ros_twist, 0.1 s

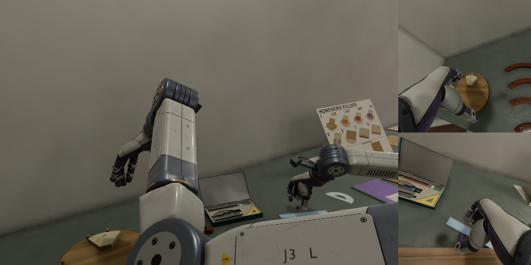R 404 -419 801, 19 19 -96, 59 -80 -4, 28, tips 16 16 109, 16 75 108, 7 43 74, -10 41 66, -21 39 59. L 649 6 1016, 0 0 -100, -100 0 0, 96, tips 15 12 123, 21 -106 124, 4 -106 125, -13 -107 122, -28 -104 102. Base. Camera 232 476 1296, 48 -84 -26, -87 -49 -4

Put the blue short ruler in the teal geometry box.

right_twist: {linear: {x: -0.072, y: -0.060, z: -0.043}, angular: {x: 0.05, y: -0.15, z: -0.12}}
right_gripper: {position: 0.022}
right_thumb: {thumb_x: 0.012, thumb_y: 0.072, thumb_z: -0.045}
right_index: {index_x: 0.012, index_y: -0.076, index_z: -0.024}
right_middle: {middle_x: 0.000, middle_y: 0.000, middle_z: -0.016}
right_ring: {ring_x: 0.001, ring_y: 0.004, ring_z: -0.014}
right_little: {little_x: 0.002, little_y: -0.004, little_z: -0.016}
left_twist: {linear: {x: 0.000, y: 0.000, z: 0.000}, angular: {x: 0.00, y: 0.00, z: 0.00}}
left_gripper: {position: 0.096}
left_thumb: {thumb_x: 0.000, thumb_y: 0.000, thumb_z: 0.000}
left_index: {index_x: 0.000, index_y: 0.000, index_z: 0.000}
left_middle: {middle_x: 0.000, middle_y: 0.000, middle_z: 0.000}
left_ring: {ring_x: 0.000, ring_y: 0.000, ring_z: 0.000}
left_little: {little_x: 0.000, little_y: 0.000, little_z: 0.000}
cmd_vel: {linear: {x: 0.000, y: 0.000}, angular: {z: 0.00}}
